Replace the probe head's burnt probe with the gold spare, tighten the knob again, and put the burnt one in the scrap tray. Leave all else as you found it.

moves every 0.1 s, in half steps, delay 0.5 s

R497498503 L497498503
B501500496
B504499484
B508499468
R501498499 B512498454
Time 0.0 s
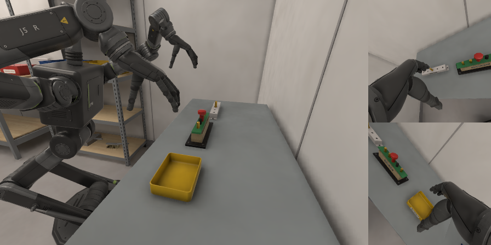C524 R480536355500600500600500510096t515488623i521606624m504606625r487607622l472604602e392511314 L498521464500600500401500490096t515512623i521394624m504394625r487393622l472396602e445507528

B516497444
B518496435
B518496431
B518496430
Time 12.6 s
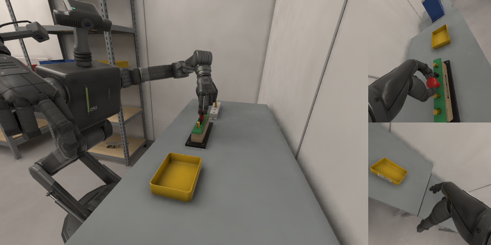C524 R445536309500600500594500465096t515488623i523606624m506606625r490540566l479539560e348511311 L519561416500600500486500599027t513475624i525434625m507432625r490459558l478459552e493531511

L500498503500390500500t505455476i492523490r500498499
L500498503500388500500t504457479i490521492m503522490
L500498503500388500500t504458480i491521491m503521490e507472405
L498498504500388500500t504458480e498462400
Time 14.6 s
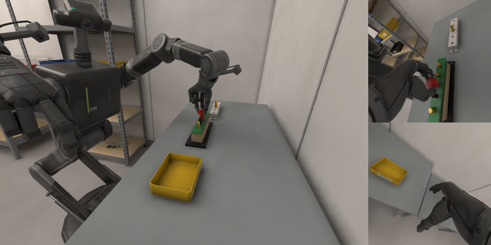C524 R445536309500600500594500465096t515488623i523606624m506606625r490540566l479539560e347511311 L519561416500600500536500407027t516475624i526434625m505432625r490457556l478458551e478502451

Lt499505500i498495500m501495500r500502506l501502505
L498500504500510500500t499502500r500502504l500501504
L498500504500546500500t499499500m501500500r500502507l500501503e506488524
L498498504500584500500i499500500l501502503e514480553
L500496503499608499500r500501505
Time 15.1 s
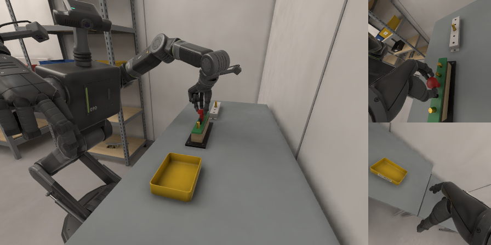C524 R445536309500600500594500465096t515488623i523606624m506606625r490540566l479539560e348511311 L519561416499600500536500407033t517479624i526431625m505430625r490457555l478458551e478502450

L499494501499612499500r500500502l501501502
L499496501499612499500l500500501
L499498501500610500500l500499501e511478584
L499498501500610500500
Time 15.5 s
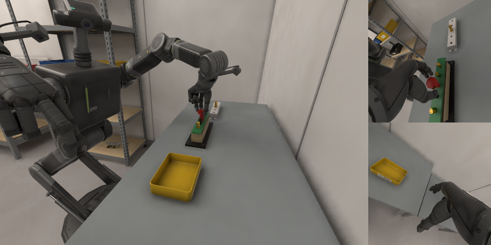C524 R445537309500600500594500465096t515488623i523606624m506606625r490540566l479539560e348511311 L519561416499600500525500403042t516482624i525426625m506425625r490459561l478460555e478501452

L500498503500610500500l500499501
L498498504499610499500
L497498503499612501500l500500501e510512606
L497498503499612501500
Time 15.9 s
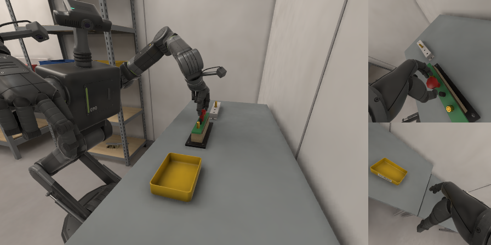C524 R445536309500600500594500465096t515488623i523606624m506606625r490540566l479539560e348511311 L519561416500600500452500412041t516482624i524426625m506425625r490460566l479462558e480494466

L500498503500612500500
L500500503499608499500e509548594
L500500503499606501500
L500500503499600501500
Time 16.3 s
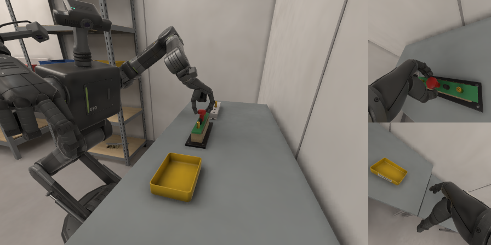C524 R445536309500600500594500465096t515488623i523606624m506606625r490540566l479539560e348511311 L519561416500600500405500470041t516482624i524426625m506425625r490460566l479461559e483493485

L501498504499594501500
L501498504499590501500e525582526
L500498503499592501500e532602505
L501500504499598501500e533596482
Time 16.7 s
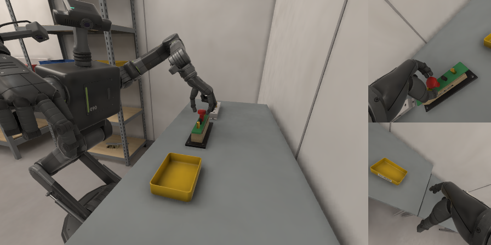C524 R445536309500600500594500465096t515488623i523606624m506606625r490540566l479539560e348511311 L519561416500600501410500544041t516482624i524426625m506425625r490460566l479461560e485499505

L501502504499606501500
L499500501499600501500t499497500i500504500m500504500
L497498500497562500500t499491500i500509500m500509500
L497498500499526499500t500498500i500501500m500501500
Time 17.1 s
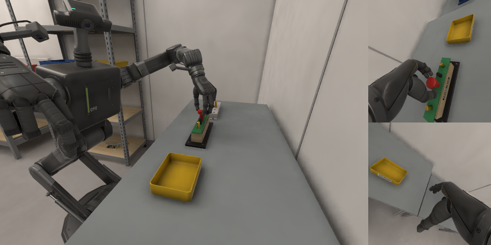C524 R445536309500600500594500465096t515488623i523606624m506606625r490540566l479539560e348512311 L519561416500600501456500590041t516482624i524426625m506425625r490460566l479461560e488512513

L500498503501508499500t501483496i499507498m500507497r500500499l500500499
Lt503466488i498515495m499514494r500500497l501500497
L499498501500504500500t506452475i497524491m499523489
L499496501500490500500i497524491r500500497l501499497
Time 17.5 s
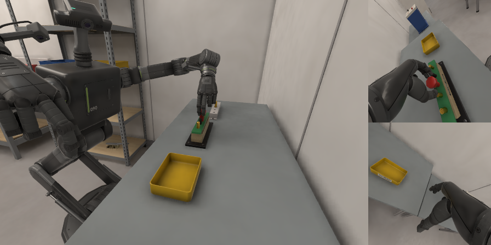C524 R445537309500600500594500465096t515488623i523606624m506606625r490540566l479539560e348511311 L519561416499600500522500597040t515481624i524426625m506426625r490460566l479461560e494527507

L499496501500450500500t506452475i497526490m499524489r500500497l501499497
L497496500500412500500e480468555
L497496500499398499500t506454476i496525491m498524490r500500497l500500498e475446552
L499498501499402499500t507457479i496521492m498521491l500500498
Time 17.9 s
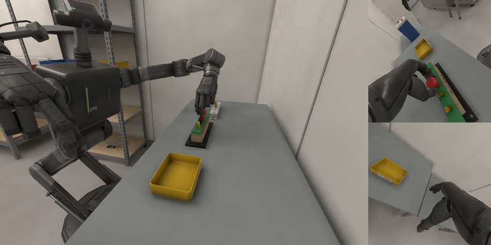C524 R445536309500600500594500465096t515488623i523606624m506606625r490540566l479539560e347512311 L519561416500600500535500594029t515475624i524431625m506431624r490460565l479461558e495528504

L500498500499404499500t507461483i496519494m499519493r500499497l500500498
L501498501499404501500t506464485i498518494m500517493l500499498e485444495
L501498501499402501500t506466486i497517495m500516494
L500498500500398500500t505468487i498516495m500515494r499499499
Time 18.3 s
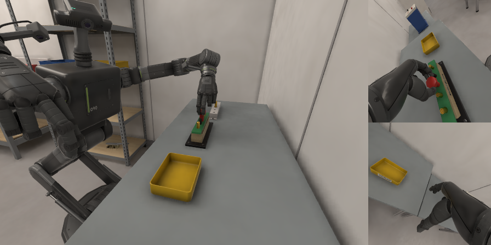C524 R445536309500600500594500465096t515488623i523606624m506606625r490540566l479539560e348511311 L519561416500600501506499600027t514474624i525433625m507431624r490460561l479460555e493526510

L499498501500392500500t505469489i498515496m500514495l500499499e497448431
L499498501500388500500t504470490r500499499
L501498501501386499500r500499499
L499498501501384499500t505471490i497514496m499513495r500498499e493462391
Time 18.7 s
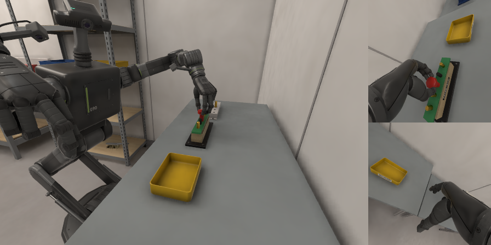C524 R445536309500600500594500465096t515488623i523606624m506606625r490540566l479539560e348511311 L519561416500600500443500582027t514474624i524432625m506432625r490459558l479460552e489515513

L500498503501384501500i497513496e486466386
L500498503501384501500
L500498503501386501500t505466487i498516495m500515495
L498498504501384501500t506463485i498517494m500516494e494518404
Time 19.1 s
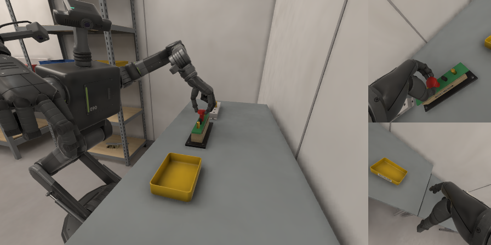C524 R445537309500600500594500465096t515488623i523606624m506606625r490540566l479539560e348511311 L519561416499600499403499525028t514475624i525432625m506431625r490459557l478458551e488505502

L497498503501384501500e484510402
L497498503501384501500
L497498503501390501500e479516420
L497500503500404503500t506465486e472506427
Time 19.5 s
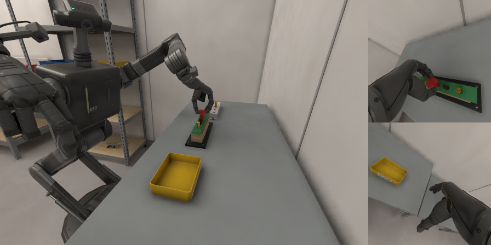C524 R445537309500600500594500465096t515488623i523606624m506606625r490540566l479539560e348511311 L519561416500600499413499450028t514475624i523433625m505432625r490457556l478458551e486499481

L497498503500416503500e465498428
L497498503499434501500t503480494i499509497m500508497e470500443
Lt500498500i500501500m500501500
Lt500501500i500499500m500499500
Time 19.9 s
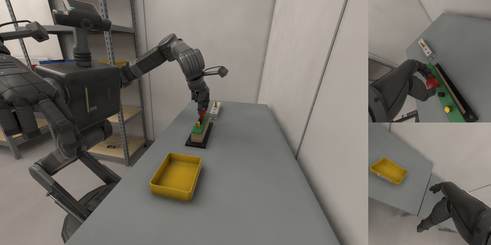C524 R445536309500600500594500465096t515488623i523606624m506606625r490540566l479539560e348511311 L519561416501600500474500403027t514475624i524433625m505432625r490457556l478458551e484502464

Lt500501500i500499500m500499500
L497498500t500501500i500498500m500498500
L497498500t501501500i500497500m500498500
Lt501506500i500494500m500494500r500501502l500501501
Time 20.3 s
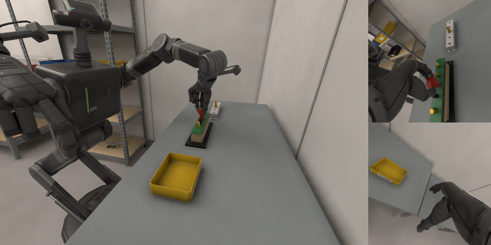C524 R445536309500600500594500465096t515488623i523606624m506606625r490540566l479539560e348511311 L519561416500600500532500405028t515475624i524433625m505432625r490457556l478458551e479502451

Lt501504500r500502506l501502505
Li500498500m501498500r500501504l500501504
L498498504500520500500t500499500m501500500r500503504l500501503e501494507
L498500504500562500500t500499500r500502504l500500502e509482536
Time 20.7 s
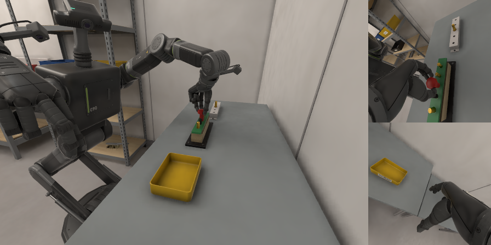C524 R445536309500600500594500465096t515488623i523606624m506606625r490540566l479539560e348511311 L519561416500600500536500407033t514478624i524431625m505430625r490457556l478458551e478502450

L497498503500596500500e513472557
L499496501499612499500l500500502
L499496501499614499500i500499500r500500502
L499496501500614500500r500499502l500500502e505468578
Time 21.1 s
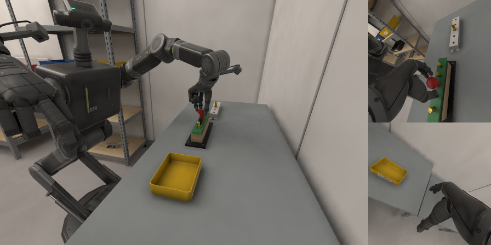C524 R445536309500600500594500465096t515488623i523606624m506606625r490540566l479539560e348511311 L519561416500600500536500407042t515482624i524425625m506425625r490459560l479460555e478502450

L499498501500612500500
L500498503500614500500l501500501
L498496504499612499500
L497498503499614501500l501501501
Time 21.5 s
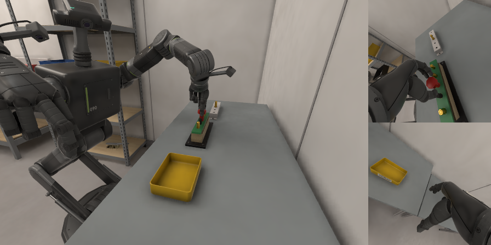C524 R445536309500600500594500465096t515488623i523606624m506606625r490540566l479539560e347511311 L519561416500600500482500402041t515481624i524426625m506425625r490461564l478460557e480497459

L497498503499614501500e511520611
L500498503500614500500
L500498503499610499500e509540599
L500500503499604501500
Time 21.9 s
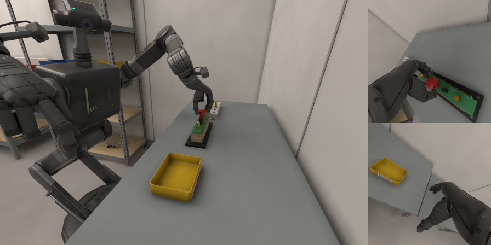C524 R445536309500600500594500465096t515488623i523606624m506606625r490540566l479539560e348511311 L519561416500600500418500443041t515481624i524425625m506425625r490460566l478460559e481492476

L501500504499600501500
L501500504499594501500
L501500504499592501500
Re500502500 L500500503499592501500e531594515
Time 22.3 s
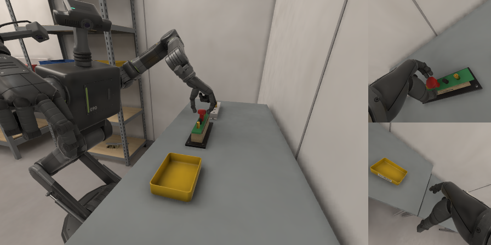C524 R445536309500600500594500465096t515488623i523606624m506606625r490540566l479539560e348511311 L519561416500600501402500518041t515481624i524425625m506425625r490460566l479461560e483495498

L501498501499596501500e538614491
L501500504499602501500e536606468
L500500503499610501500
L497500503499598501500t500496500i500504500m500504500
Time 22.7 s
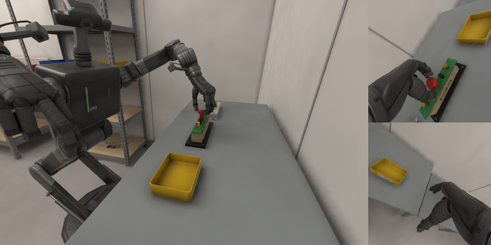C524 R445536309500600500594500465096t515488623i523606624m506606625r490540566l479539560e348511311 L519560416500600501437500577041t515481624i524425625m506425625r490460566l479461560e486506512

L496498501500560500500t500490500i500509500m500510500
L499498501500524500500t500496500i499501500m500502500
L500498503500506500500t501482495i499507498m500507497r500500498l500500498
L497498503500504500500t503464486i498515495m499514493r500500497
